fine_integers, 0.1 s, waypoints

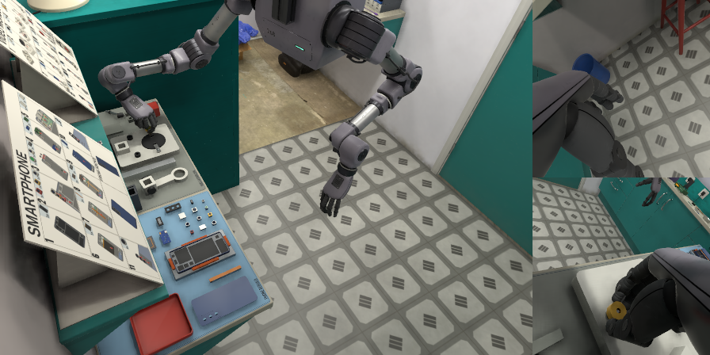R 410 -383 897, 1 1 -100, -34 94 1, 20, tips 15 29 125, 22 65 125, 5 64 125, -11 40 66, -27 38 59. L 82 305 826, -33 10 -94, -94 7 34, 96, tips 15 12 123, 26 -105 124, 5 -106 125, -16 -106 122, -40 -102 103. Base. Camera 900 721 1857, -50 -46 -73, -72 69 5
41005,-38329,89744,-5420,30878,128,2030,1489,2917,12460,2205,6490,12544,500,6405,12528,-1131,4008,6580,-2704,3756,5908,8196,30480,82554,19711,-21635,-4523,9600,1501,1199,12308,2592,-10544,12443,500,-10621,12530,-1612,-10635,12168,-3973,-10203,10318,0,0,0

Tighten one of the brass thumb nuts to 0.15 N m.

40989,-38359,89749,-4607,31078,42,1767,1540,3297,12362,2205,6341,12494,500,6303,12476,-1144,3993,6543,-2733,3749,5916,8227,30497,82522,19710,-21635,-4517,9600,1501,1198,12309,2592,-10544,12443,500,-10621,12530,-1612,-10635,12168,-3973,-10203,10318,0,2,-2
